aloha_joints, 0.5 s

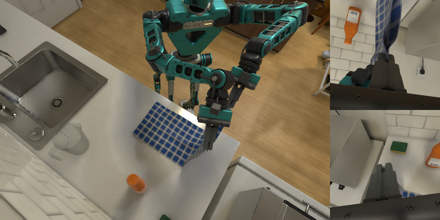R joints 102 7 -66 46 38 -85 -128, 719 -153 336, 74 -27 -62, -36 -93 -2, 4. L joints 125 21 -104 83 -83 45 -148, 589 -30 336, 64 -49 -59, 61 80 0, 4. Torso joints 211. Camera 865 -345 933, -44 12 -89, 19 98 4
[2.180, 0.365, -1.818, 1.456, -1.455, 0.780, -2.580, 0.04, 1.772, 0.129, -1.148, 0.799, 0.657, -1.477, -2.241, 0.05, 0.211]

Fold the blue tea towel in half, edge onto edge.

[2.192, 0.272, -1.885, 1.647, -1.641, 0.719, -2.250, 0.05, 1.697, 0.301, -1.146, 1.000, 0.795, -1.742, -2.095, 0.07, 0.210]
